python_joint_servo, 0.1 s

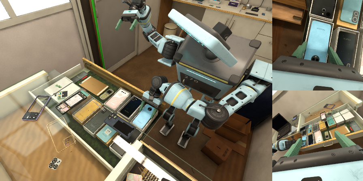R joints 143 127 -44 121 -57 87 14, 235 -518 398, 86 13 -50, 1 -97 -24, 110. L joints 118 -13 -89 89 -124 97 100, 461 -161 66, 47 0 -88, 0 -100 0, 71. Torso joints 304. Camera 903 74 793, -55 -40 -73, -61 79 3
right.servo_j([2.495, 2.215, -0.776, 2.104, -1.000, 1.519, 0.244])
right.gripper.move(0.110)
left.servo_j([2.052, -0.232, -1.559, 1.545, -2.160, 1.692, 1.737])
left.gripper.move(0.071)
torso.move(0.304)

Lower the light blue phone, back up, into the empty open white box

left.servo_j([2.053, -0.231, -1.556, 1.545, -2.158, 1.693, 1.736])
left.gripper.move(0.061)
